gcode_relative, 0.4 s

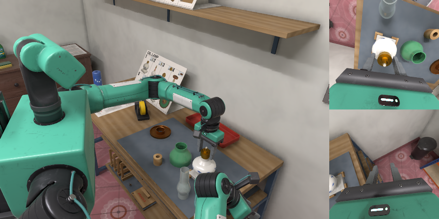R 598 -222 168, 70 4 -71, 5 -100 0, 37. L 571 73 150, -1 0 -100, -47 88 1, 52. Camera 220 -636 821, 21 83 -52, 97 -24 1

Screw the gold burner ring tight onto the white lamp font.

T2 G91 G1 X0.2 Y-0.5 Z0.1 A0.3 B-0.3 C42.3 S52.1
